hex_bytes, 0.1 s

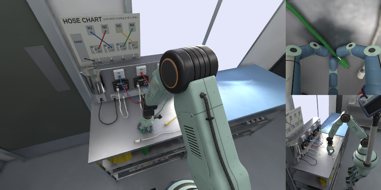R 17 696 363, -7 99 -7, -27 -9 -96, 16, tips 0 -17 131, 13 8 132, -14 8 133. Base. Head -15 45. Camera 696, 0 71 71, 100 0 0

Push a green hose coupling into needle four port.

800800800800800800EE680081480A7F27F98068137F9801800800800800800
